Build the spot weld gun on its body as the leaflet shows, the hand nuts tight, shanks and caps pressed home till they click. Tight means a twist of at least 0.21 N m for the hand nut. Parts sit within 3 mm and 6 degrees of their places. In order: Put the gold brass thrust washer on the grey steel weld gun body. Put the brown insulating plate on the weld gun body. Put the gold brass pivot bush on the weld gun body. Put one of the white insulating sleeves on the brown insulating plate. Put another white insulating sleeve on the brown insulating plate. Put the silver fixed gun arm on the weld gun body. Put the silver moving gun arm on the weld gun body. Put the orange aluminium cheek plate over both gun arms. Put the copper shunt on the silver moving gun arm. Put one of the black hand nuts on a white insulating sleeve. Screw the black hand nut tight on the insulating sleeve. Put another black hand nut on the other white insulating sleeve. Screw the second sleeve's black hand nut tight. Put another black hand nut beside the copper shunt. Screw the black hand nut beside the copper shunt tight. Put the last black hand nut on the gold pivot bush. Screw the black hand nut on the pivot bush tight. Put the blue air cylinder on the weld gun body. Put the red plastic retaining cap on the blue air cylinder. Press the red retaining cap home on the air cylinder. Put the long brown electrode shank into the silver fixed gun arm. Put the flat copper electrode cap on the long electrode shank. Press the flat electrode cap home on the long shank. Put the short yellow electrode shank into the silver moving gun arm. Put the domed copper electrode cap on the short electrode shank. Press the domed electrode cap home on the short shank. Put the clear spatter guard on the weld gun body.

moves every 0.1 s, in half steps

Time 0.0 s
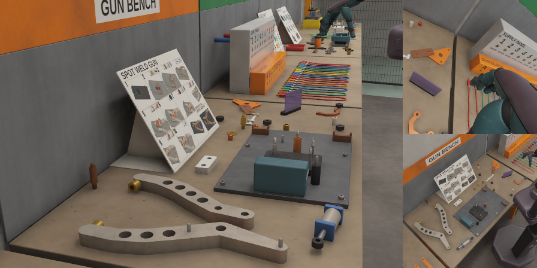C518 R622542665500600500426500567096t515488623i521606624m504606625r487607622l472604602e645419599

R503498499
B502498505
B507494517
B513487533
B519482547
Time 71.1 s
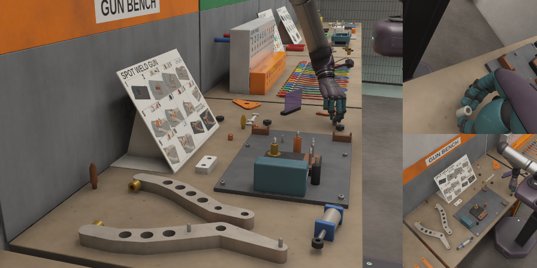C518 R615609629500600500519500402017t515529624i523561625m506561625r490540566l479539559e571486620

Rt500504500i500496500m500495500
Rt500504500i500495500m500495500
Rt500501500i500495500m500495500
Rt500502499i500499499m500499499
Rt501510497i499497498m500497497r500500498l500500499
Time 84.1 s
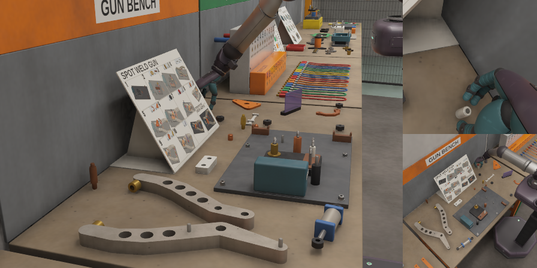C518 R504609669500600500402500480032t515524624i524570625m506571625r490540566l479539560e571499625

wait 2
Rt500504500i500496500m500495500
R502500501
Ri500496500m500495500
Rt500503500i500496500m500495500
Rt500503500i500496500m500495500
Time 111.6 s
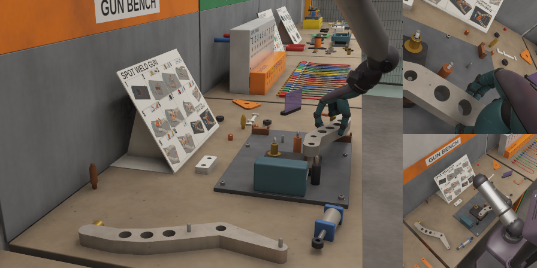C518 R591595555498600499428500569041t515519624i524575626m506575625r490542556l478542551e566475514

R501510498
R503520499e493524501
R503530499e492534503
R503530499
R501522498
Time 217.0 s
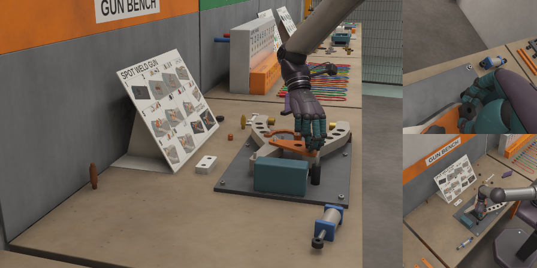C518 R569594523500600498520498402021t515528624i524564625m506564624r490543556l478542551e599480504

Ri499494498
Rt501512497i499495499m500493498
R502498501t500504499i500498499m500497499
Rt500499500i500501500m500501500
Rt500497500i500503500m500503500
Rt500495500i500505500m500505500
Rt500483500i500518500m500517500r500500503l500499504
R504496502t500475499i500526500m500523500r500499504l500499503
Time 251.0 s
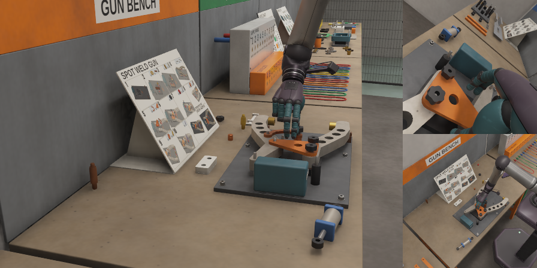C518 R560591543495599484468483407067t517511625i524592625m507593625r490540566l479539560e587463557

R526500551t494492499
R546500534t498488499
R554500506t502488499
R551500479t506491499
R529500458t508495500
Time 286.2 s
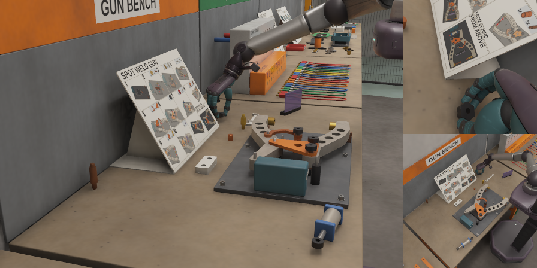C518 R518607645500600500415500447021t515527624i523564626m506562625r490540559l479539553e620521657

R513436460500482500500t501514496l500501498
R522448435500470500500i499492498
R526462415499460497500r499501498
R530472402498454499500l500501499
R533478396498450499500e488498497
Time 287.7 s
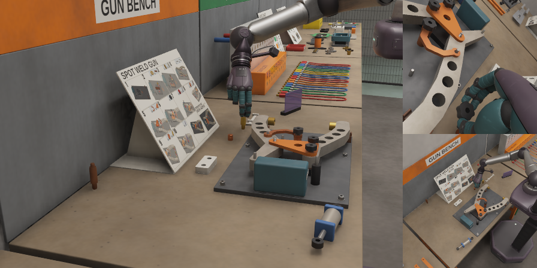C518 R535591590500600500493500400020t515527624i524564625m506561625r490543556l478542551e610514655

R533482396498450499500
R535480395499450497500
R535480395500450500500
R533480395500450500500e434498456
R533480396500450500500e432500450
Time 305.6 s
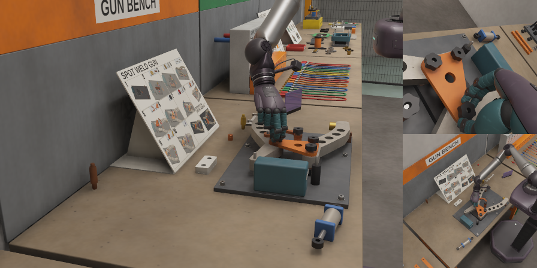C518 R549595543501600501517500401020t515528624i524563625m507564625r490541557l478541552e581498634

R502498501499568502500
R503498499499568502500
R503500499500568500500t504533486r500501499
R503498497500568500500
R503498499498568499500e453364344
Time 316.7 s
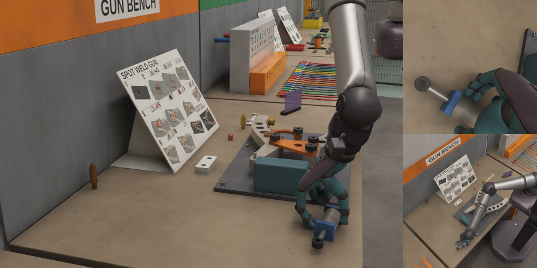C518 R562610455530594483418535546048t515516624i524579625m506578625r490540566l479539560e580496522

hold
Rm500496500
Rt500503500i500496500m500496500
Rt500503500i500496500m500496500
Ri500496500m500496500
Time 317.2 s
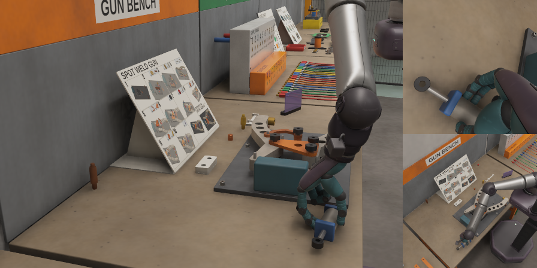C518 R562610455530594483418535546034t516522624i524571625m506571625r490540566l479539560e580496522

Rt499503500i500496500m500496500
Ri500496500m500496500
Rt500500501i500496500m500496500
Rt500504500i499499500m500498500
Rt501515497i499495499m500495498r500500498l500501498
Rt502525493i498491497m500491496r500500497l501500497
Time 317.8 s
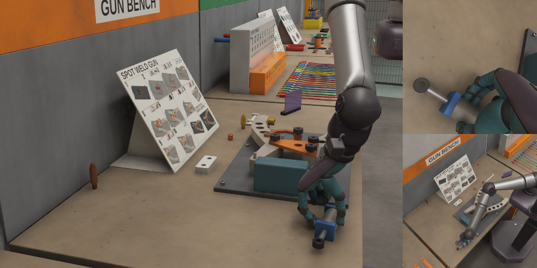C518 R562610455530594483418535546031t515523625i524568625m506568625r490540566l479539559e580496522

R504500502t502525492i499489497m500490496
Rt502526492i499487497m500487496r500500497l501500497
Rr500500497
Rl500500498
R502484501r500500497l500500498
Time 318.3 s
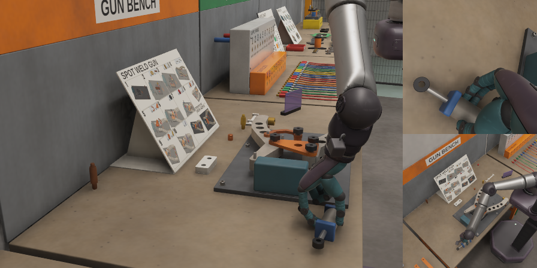C518 R562610455530594483418534546028t515525624i524567625m507567625r490540561l479539555e580496522

R502458501
R500424509500506500500t503525492r500501497l500501498
R498394525500516500500
R496388544500528500500e488408536
R494404558500538500500i498487496m499487494r499501499l500501499
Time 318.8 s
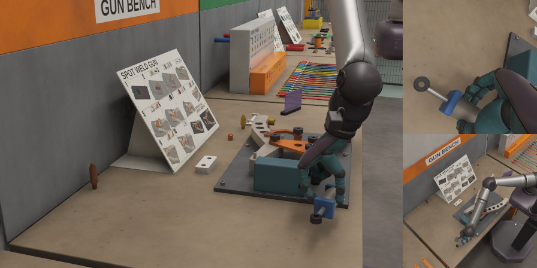C518 R562596458529594481421534551027t516525624i524568626m507568626r490541558l479540552e578485527

R493430569500544500500
R492452573500548500500
R491468575500550500500m499487495r500501499l500501499
R491478575500552500500
R493486576501552498500
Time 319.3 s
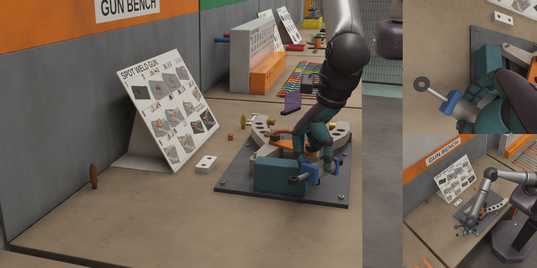C518 R559586472521594472442535574027t516525624i524567626m507568625r490542556l478542551e576473536

R494488574501552498500
R493490576501550498500
R493488576502550501500
R494490574502550501500
R494488574500550500500
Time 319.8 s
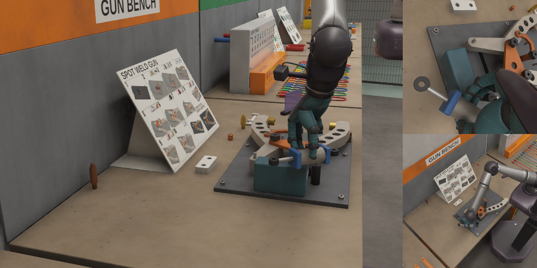C518 R557585486510594467472534589027t516525624i524567626m507568625r490542556l478542551e573468544

R494490574500552500500
R492490573500552500500e494478539
R492490573500552500500e496478538
R494490574500550500500
R494494572500550500500
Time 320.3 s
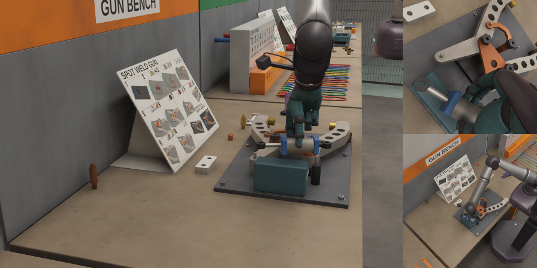C518 R554583500498594465505535594027t516525624i524567626m507568625r490542556l478542551e572463553

R493502571500548500500
R496518559501542498500
R497536542501530498500
R500538524
R501528512500508500500
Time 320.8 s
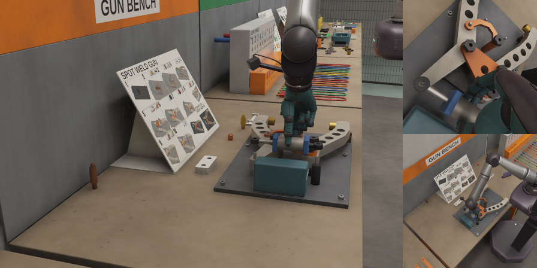C518 R553588511490594467529534589027t516525624i524567626m507568625r490542556l478542551e570465558

hold
hold
R503498503
hold
hold
R505500502
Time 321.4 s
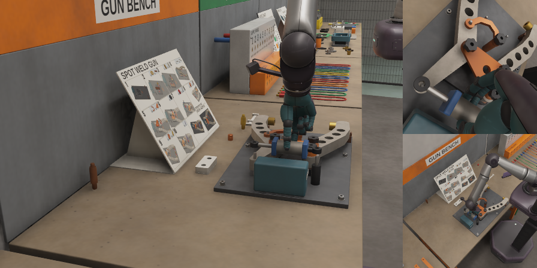C518 R552590512489594468530534589027t516525624i524567626m507568625r490542556l478542551e570466558

R505504502498500499500
R505506502
R504508502
R504510502
R504516502
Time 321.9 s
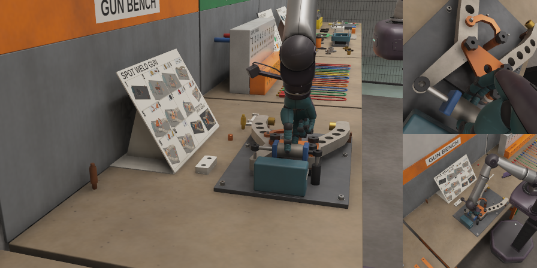C518 R553592512490594467531535589027t516525624i524567626m507568625r490542556l478542551e569467558

R504518502
R504520502
hold
R501506503
hold
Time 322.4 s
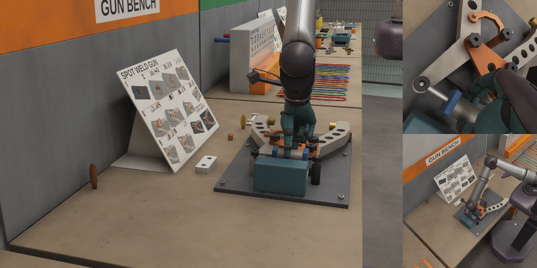C518 R553595512490594467531535589027t516525624i524567626m507568625r490542556l478542551e568470557

hold
hold
hold
R504496502
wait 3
R504502502
R502506501
R502510501
R502512501
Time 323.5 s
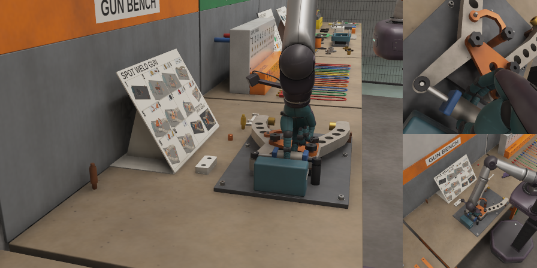C518 R553597512490594467531535589027t516525624i524567626m507568625r490542556l478542551e568471557

R504508502
hold
hold
R504502502t501519495i499491498m499490497r500501499
Rt500507499i500497499m500497499r500501500
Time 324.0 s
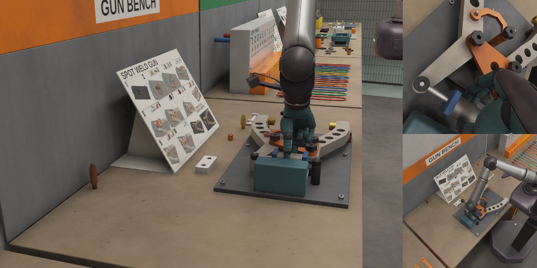C518 R553598512490594467531535589028t516525624i524567625m506567625r490542556l478542551e568471557

Rt500499500i500501500m500501500r500499500
Rt500497500i500504500m500504500r500499500
Rt500496499i500505500m500506500
Rt500492500i500510500m500510500r500499504l500498504
R502498501m500507500l500499503
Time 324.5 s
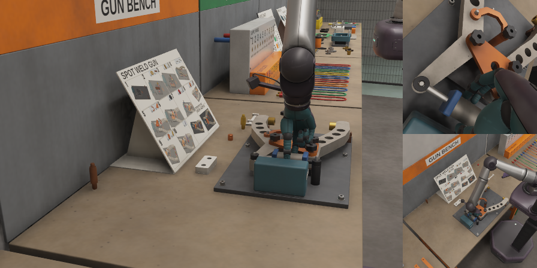C518 R553598512490594467531535589039t516519624i524573625m506574625r490541557l478541552e568472556

Rt499496500i499505500r500499507l501498506
Rl500500503
Rr500500504l500500503
Rt500501500r500500502l500500502
Rr500500502
hold
Rr500500501l501500501
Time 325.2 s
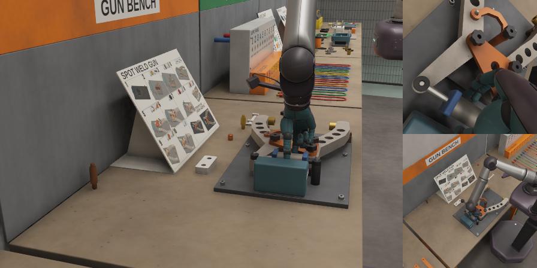C518 R553598512490594467531535589047t515516624i523578625m506578625r490540565l478540558e568472556

hold
R504494502
R502488501l500499501
R502478501
R502468501
R504458502
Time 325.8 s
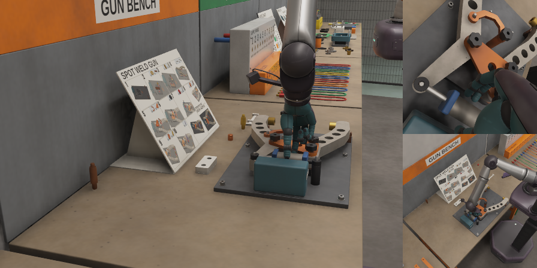C518 R553595512490594467531535589047t515516624i523578625m506578625r490540566l479539560e568470557

R504456502e511466505
R502466501
hold
R502492501
hold
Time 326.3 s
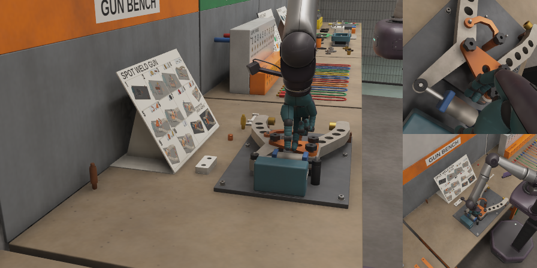C518 R553590512490594467531535589047t515516624i523578625m506578625r490540566l479539560e570465558

hold
R502474505500498500500t500505500i500495500m500495500
R501452513
R493440530502494501500i500495500m500495500
R486444553504492502500t500499500i500499500m500499500
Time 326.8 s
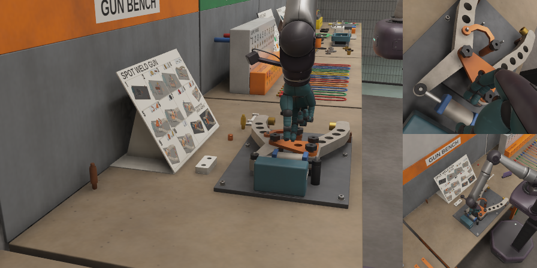C518 R552583514490594467529534589037t515520624i523573625m506573625r490540566l479539560e571461561

R477462582505486502500t500505499i500497499m500497499l500500499
R468482606505482502500t500502500i500498500m500498500l501500500
R463498624508478501500t500505499i500497499m500497499l500500499
R461506634508476501500t500499500i500501500m500501500l500500501
R460510635510476502500t500506499i500498499m500497499r500500499l500500499
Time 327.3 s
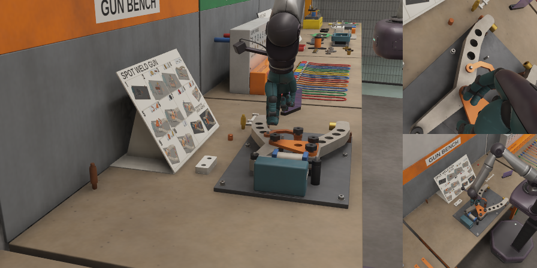C518 R545581536493595470516531594032t515523624i523571625m506571625r490540566l479539560e572455573

R459510637510476502500t500498501i500502501m500501501r500500501l500500501
R461512638510476502500t500504500i500498500m500498500r500500499l500500499e506492555
R459510637508476501500t500497501i500500501m500502501r500500501l500500501e509492554
R459510637508476501500m500501500
R459510637507476503500
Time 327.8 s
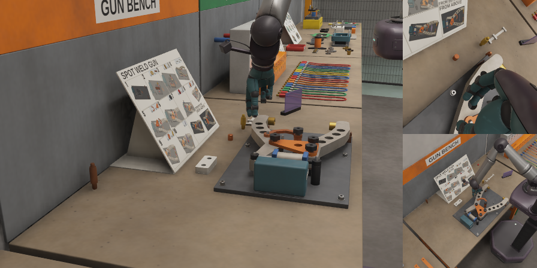C518 R536583563497597475499525597032t515524624i523570626m506571625r490540566l478539560e574453585

R460512640509476504500
R461512638509476504500
R461512638510476502500
R459510637510476502500
R459510637510476502500
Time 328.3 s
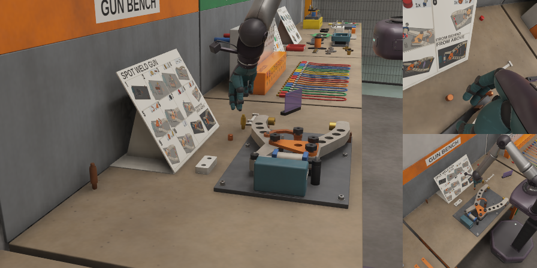C518 R528586588499598480484520597033t515523625i523570626m506571625r490540566l478539560e575455597

R460510640509476504500
R460512640509476504500
R461512638509476504500
R459510637510476502500
R459510637508476501500
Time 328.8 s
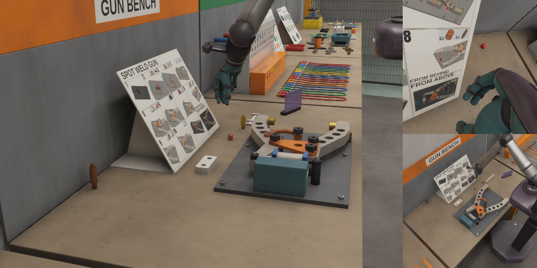C518 R518589619501599486466513593033t515523625i523570626m506571625r490540566l478539560e577459608

R459512637508476501500
R460512640509476504500
R461512638509476504500
R461510638509476504500
R459510637509478504500
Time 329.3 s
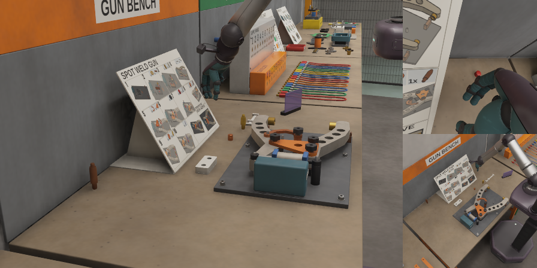C518 R510592646501600492451508587033t515523625i523570626m506571625r490540566l478539560e579467621

R459510637509478504500
R459512637509476504500
R461512634509476504500
R464516622507478503500
R470520603507482503500
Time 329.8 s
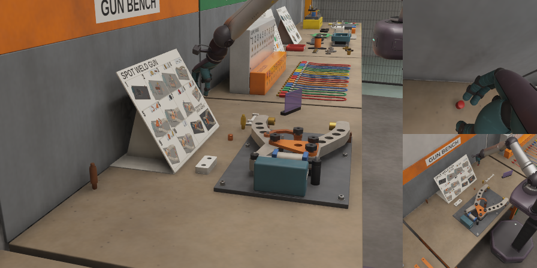C518 R501595673501600498437502578033t515523625i523570626m506571625r490540566l478539560e584482634

R480534574505488502500
R489542545
R495536522
R498520510502498501500
R501506503
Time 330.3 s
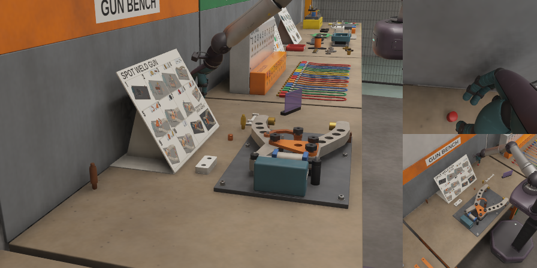C518 R499601681500600500434500575033t515523625i523570626m506571625r490540566l478539560e585495638

hold
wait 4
R502498496
hold
hold
hold
